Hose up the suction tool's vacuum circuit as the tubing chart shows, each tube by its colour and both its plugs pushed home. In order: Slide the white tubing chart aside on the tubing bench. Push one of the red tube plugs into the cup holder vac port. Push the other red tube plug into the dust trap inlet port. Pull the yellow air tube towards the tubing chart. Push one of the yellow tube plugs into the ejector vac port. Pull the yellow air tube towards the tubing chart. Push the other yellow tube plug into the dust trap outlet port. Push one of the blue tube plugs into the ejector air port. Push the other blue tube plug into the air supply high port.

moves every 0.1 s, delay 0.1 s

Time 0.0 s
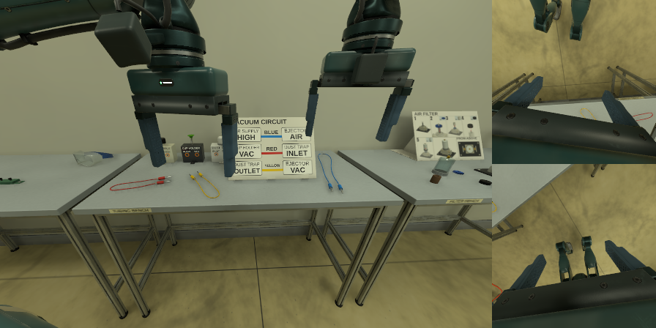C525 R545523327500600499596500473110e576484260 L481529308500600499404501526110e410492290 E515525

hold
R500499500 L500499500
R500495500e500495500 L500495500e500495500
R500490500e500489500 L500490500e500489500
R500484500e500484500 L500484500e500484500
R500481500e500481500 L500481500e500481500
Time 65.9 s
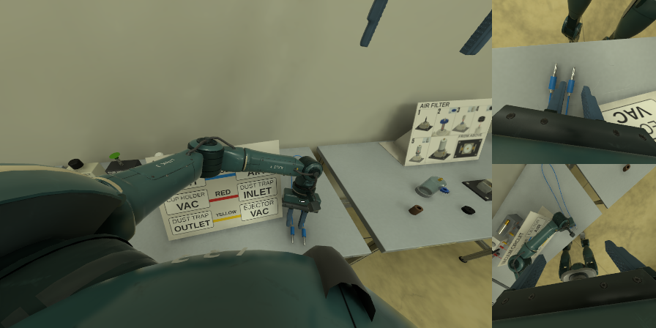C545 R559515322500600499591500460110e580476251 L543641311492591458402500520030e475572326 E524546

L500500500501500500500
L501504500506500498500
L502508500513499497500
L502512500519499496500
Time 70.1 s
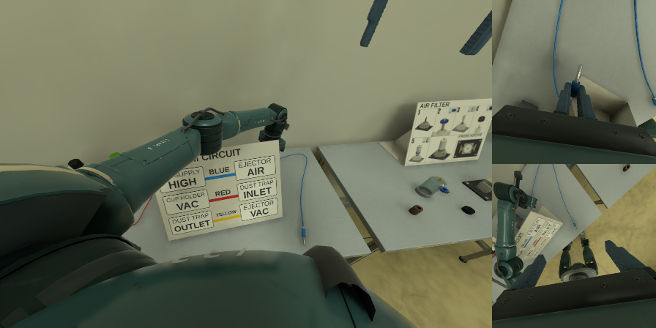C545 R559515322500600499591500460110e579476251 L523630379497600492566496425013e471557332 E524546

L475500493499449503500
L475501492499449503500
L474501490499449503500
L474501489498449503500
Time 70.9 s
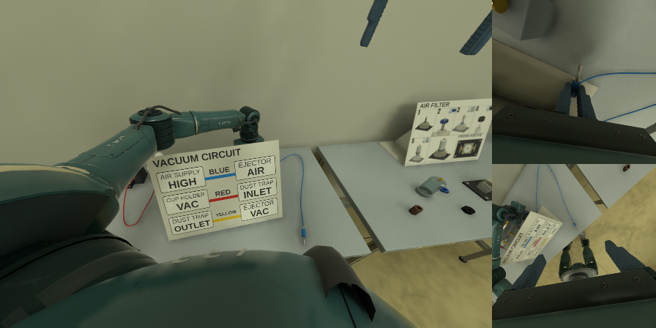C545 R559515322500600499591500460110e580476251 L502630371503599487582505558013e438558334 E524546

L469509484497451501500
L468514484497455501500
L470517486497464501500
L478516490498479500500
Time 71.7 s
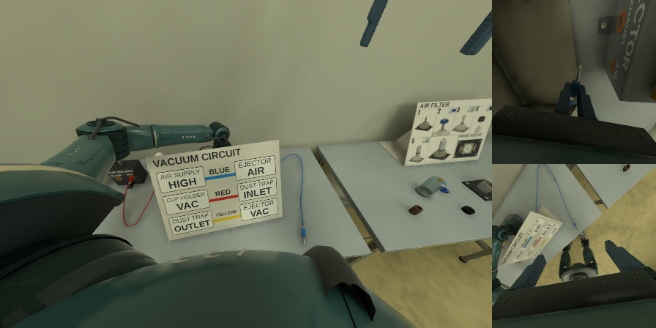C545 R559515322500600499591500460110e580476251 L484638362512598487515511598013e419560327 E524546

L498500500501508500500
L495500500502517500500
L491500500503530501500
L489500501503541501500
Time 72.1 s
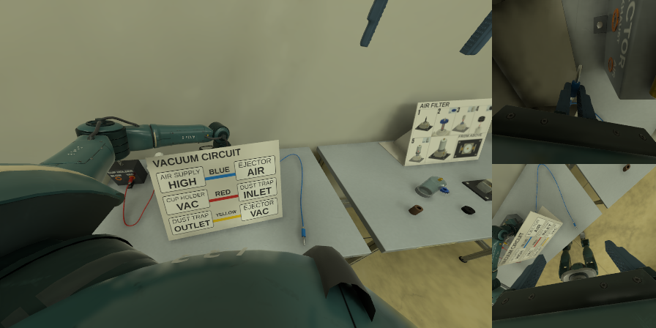C545 R559515322500600499591500460110e580476251 L482638362510599488530509595013e419560327 E524546

L487500501504550500500
L486500501505552500500
L486500500504551499500
L488501500503546498500
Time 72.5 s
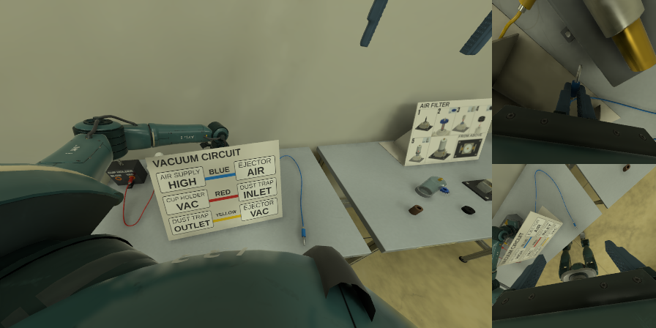C545 R559515322500600499591500460110e580476251 L477639363502600490585503553013e417559327 E524546

L491504500502533498500
L494507501502522499500
L497505502501511499500e500497501
L499502505e502497502
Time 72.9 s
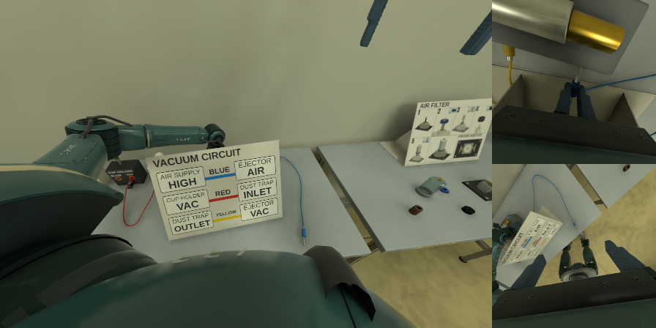C545 R559515322500600499591500460110e580476251 L474640363501600493599500512012e415558326 E524546

L499501508503500500500
L499502510505500501500
L499501507
hold
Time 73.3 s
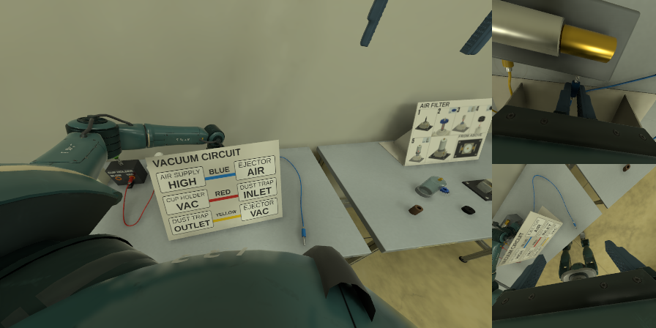C545 R559515322500600499591500460110e580476251 L473641365500600497599500511012e416558327 E524546

hold
L500498503502499500500
hold
hold
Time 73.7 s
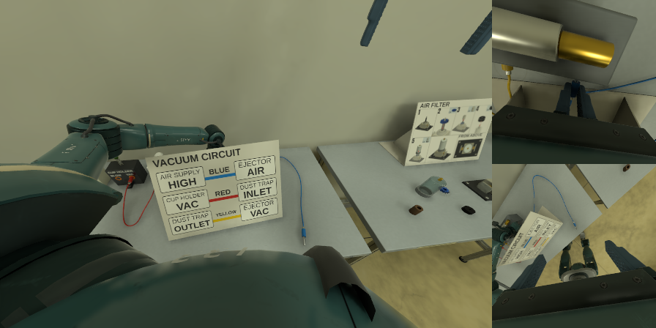C545 R559515322500600499591500460110e580476251 L473641366500600497599500511013e416558327 E524546

L499499506502500500500
L499500511503500500500
L498501514
L498501516
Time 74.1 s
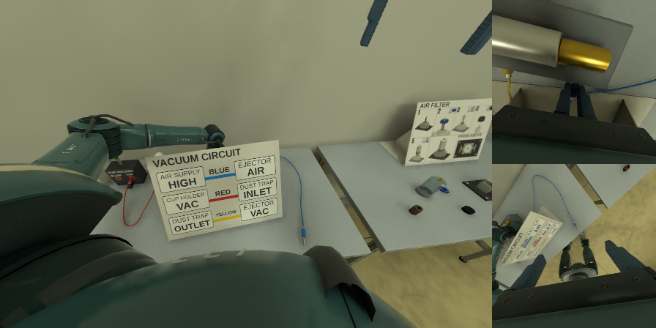C545 R559515322500600499591500460110e580476251 L473642369501600499599500511013e417558327 E524546

L498500516
L498500518
L498500515
hold
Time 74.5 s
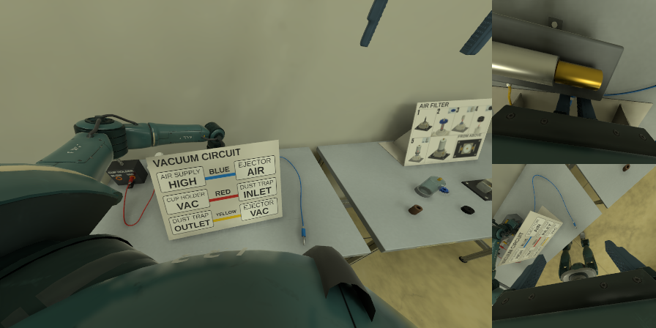C545 R559515322500600499591500460110e579476252 L473642373500600498599500511013e419559328 E524546

L498500509
hold
L499500508
L499500504
L500500500
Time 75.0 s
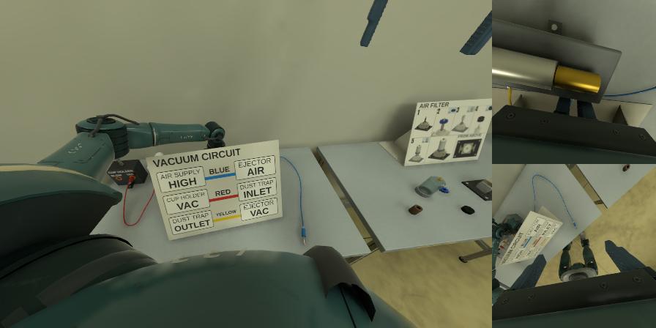C545 R559515322500600499591500460110e580476252 L473642373500600498599500511013e419559328 E524546

L500500499
hold
L500500499
hold
L500500499500500500517
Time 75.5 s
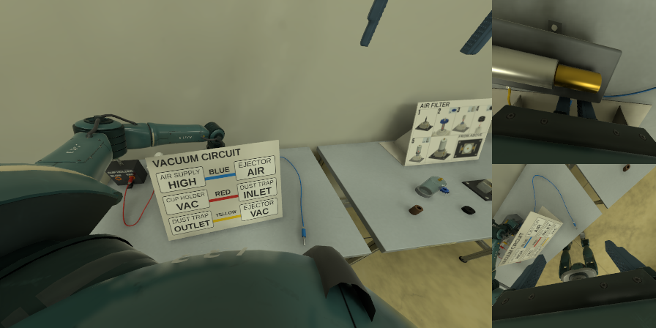C545 R559515322500600499591500460110e580476251 L473642372501600500599499511013e418559328 E524546

hold
hold
hold
L500499500
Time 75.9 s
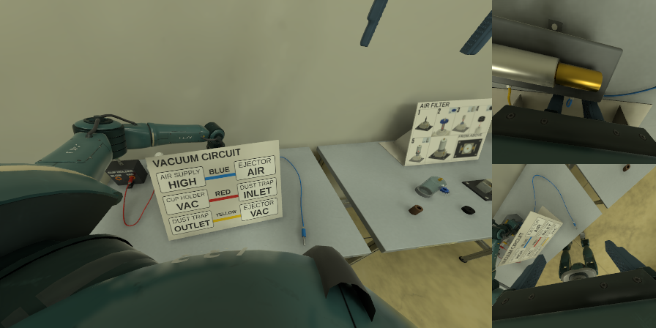C545 R559515322500600499591500460110e580476251 L473642372501600500599499511030e418559328 E524546

L500491500
L501480499
L506470499
L514467499
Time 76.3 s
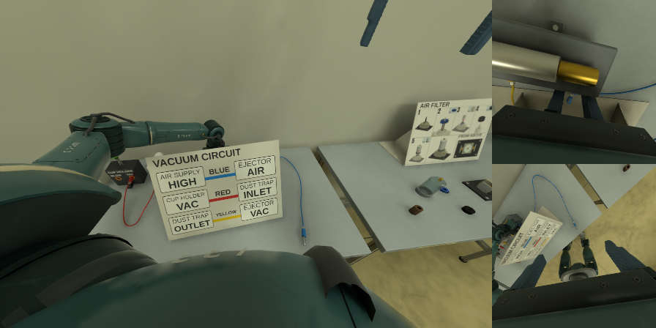C545 R559515322500600499591500460110e580476251 L473636372501600500599499511030e417556327 E524546

L531475500
L547487501500501501500
L559497504500503501500
L565502508500505501500
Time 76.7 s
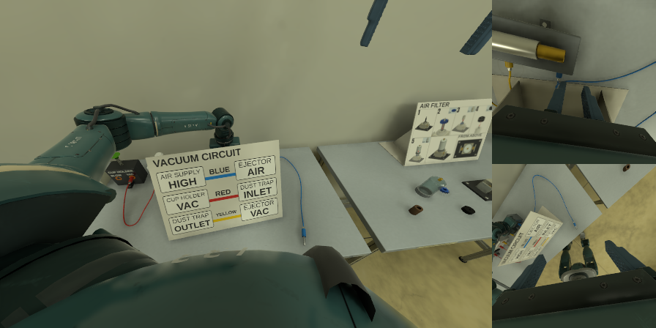C545 R559515322500600499591500460110e580476251 L487628372500600500599500510030e429555333 E524546

L568504510500509500500
L568504510501514500500
L568503508502522500500
L567502504503531500500
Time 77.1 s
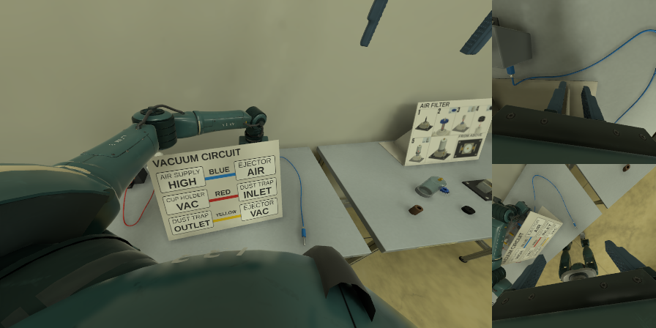C545 R559515322500600499591500460110e580476251 L515629376500600500600500495030e458558335 E524546

L561501495504541499500
L553500485505548498500
L543499476505553496500
L534499470505553496500
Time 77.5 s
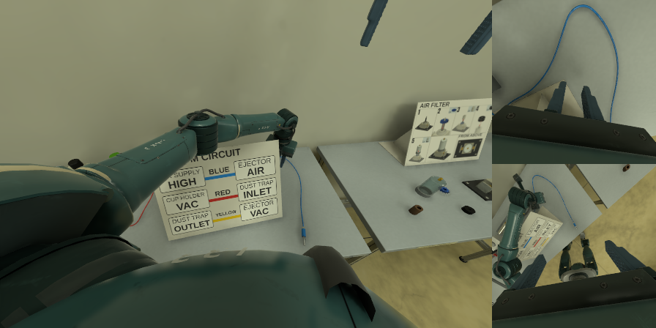C545 R559515322500600499591500460110e579476251 L537630373502600504584500446030e474558331 E524546

L527499465504553495500
L523500461502553494500
L516501459500553494500
L512501457499553494500
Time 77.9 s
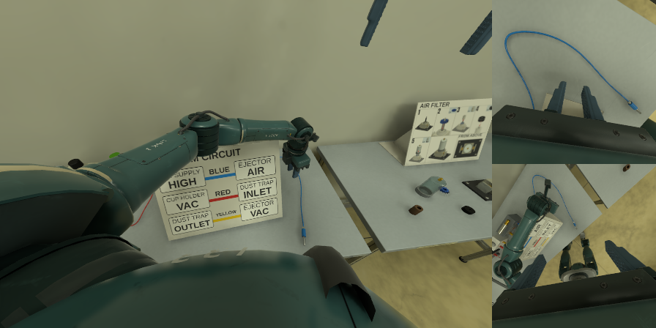C545 R559515322500600499591500460110e580476251 L551629357515599503515501401030e472559332 E524546

L508502456497553493500
L505503456496553493500
L502505456495553494500
L501506455494553495500
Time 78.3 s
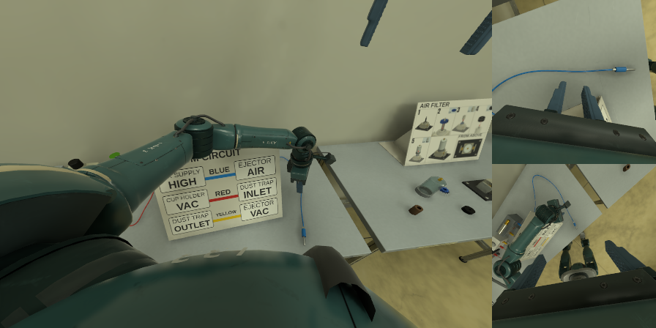C545 R559515322500600499591500460110e580476251 L554629341521597488450500413030e469561332 E524546

L500507454492553496500
L498509455492552498500
L498513457492550499500
L498518462492545500500
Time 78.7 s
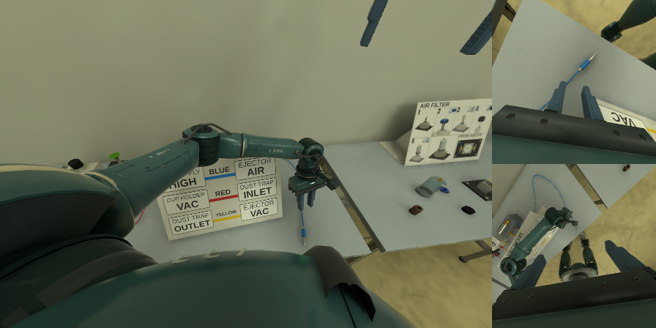C545 R559515322500600499591500460110e580476251 L553633320507593465402500480030e478566327 E524546

L498521474494532501500
L499520486497518501500
L499513495499507500500
hold
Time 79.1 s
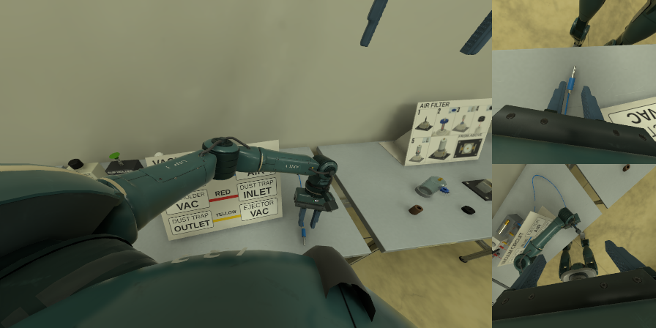C545 R559515322500600499591500460110e579476251 L553641310491591458402500519030e486570321 E524546

hold
hold
L501507499503499499500
L502515498506499499500
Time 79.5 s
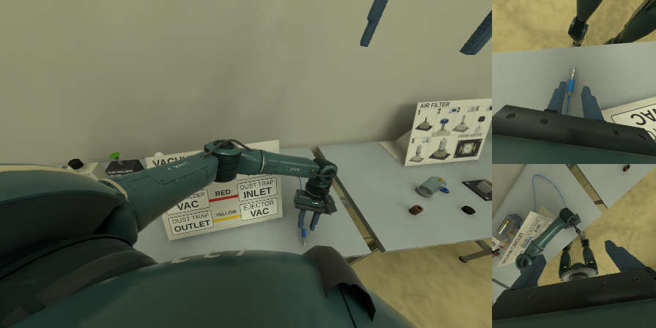C545 R559515322500600499591500460110e580476251 L553641310492591459402500520030e485570322 E524546

L502520497507499499500
L502519498507499498500
L501516500
L500513501502500500500
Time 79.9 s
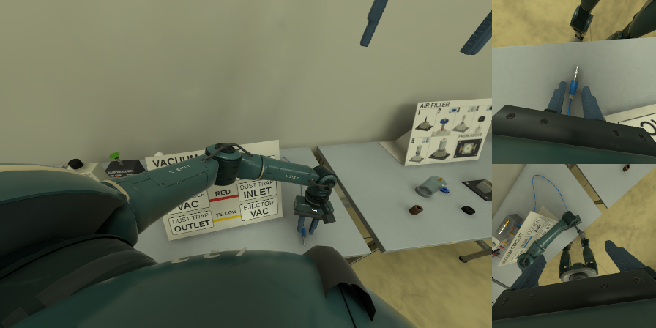C545 R559515322500600499591500460110e579476251 L553649309494594467402500518030e485573320 E524546

L500507500
hold
hold
L500501500500500500471
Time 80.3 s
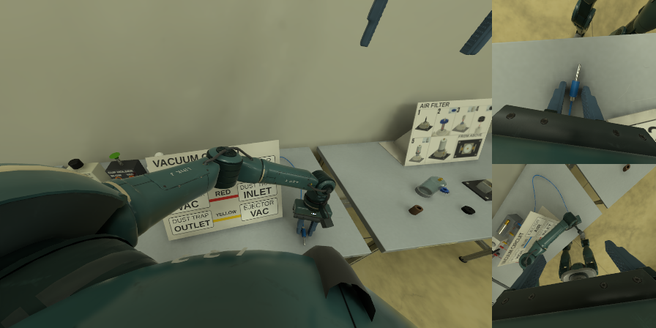C545 R559515322500600499591500460110e580476251 L553651309494595468402500518029e486573320 E524546

hold
hold
hold
hold
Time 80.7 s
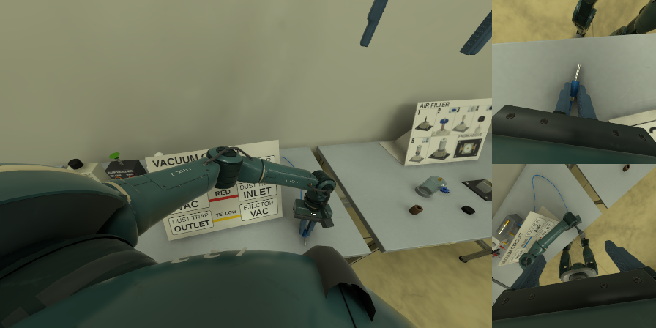C545 R559515322500600499591500460110e580476251 L554651309494595468402500518013e486573319 E524546

hold
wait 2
L499492500
L499482501
L500469506500498500500
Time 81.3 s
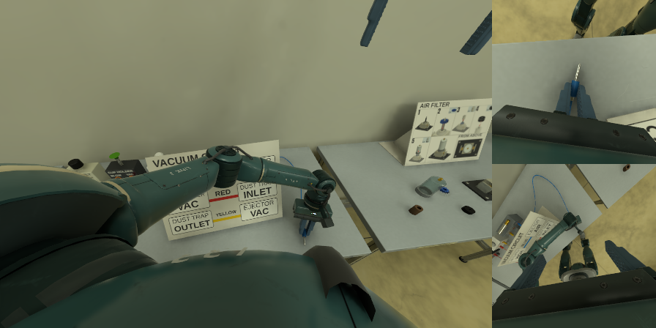C545 R559515322500600499591500460110e580476251 L553649309494595468402500518012e486573320 E524546

L500462514500496500500
L501464530500492500500
L501472546500487500500
L501481558500483500500
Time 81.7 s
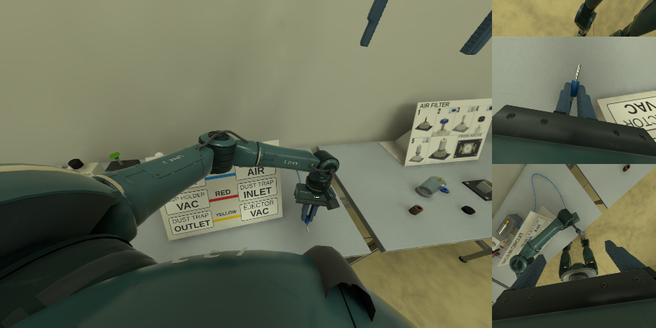C545 R559515322500600499591500460110e580476251 L554634321497595468400500507012e483564326 E524546

L499487562500482499500
L497491564501480497500
L495492564503477496500
L491494564504474496500
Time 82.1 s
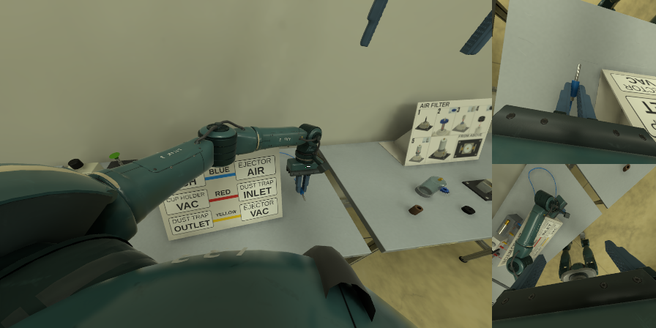C545 R559515322500600499591500460110e579476251 L552630347509595470403503478012e484561326 E524546

L485495562505472496500
L475498558503470497500
L464500550500468498500
L450504535497467499500
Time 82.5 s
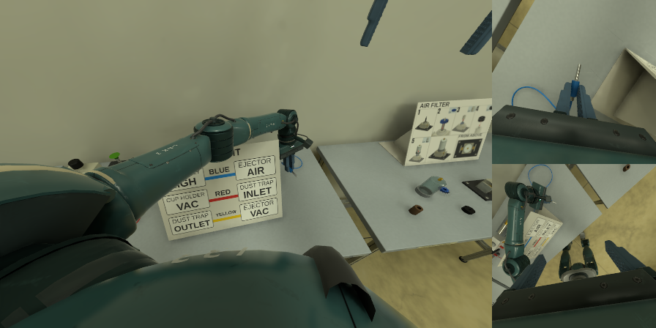C545 R559515322500600499591500460110e579476251 L542629371524595480421507440012e479559329 E524546

L442506518494469500500
L441505502494473500500
L446503491496476499500
L447503484497478499500
